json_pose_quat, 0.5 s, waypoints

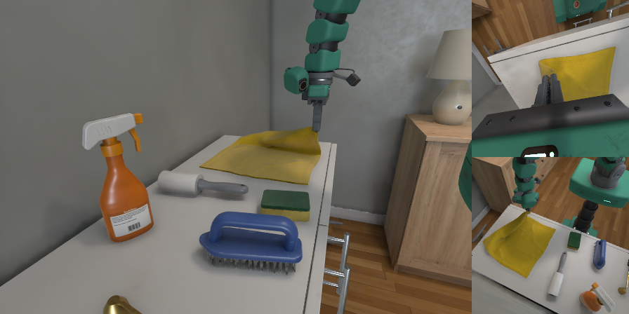R 414 -318 107, 1 -2 -100, 2 100 -2, 4. Camera 354 418 302, 37 -85 -37, -92 -38 -5
{"arm": {"position": [0.414, -0.318, 0.107], "rotation": [0.007, 0.009, 1.000, -0.010], "gripper": 0.004}}

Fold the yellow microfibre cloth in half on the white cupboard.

{"arm": {"position": [0.414, -0.215, 0.085], "rotation": [0.003, 0.009, 1.000, -0.002], "gripper": 0.000}}
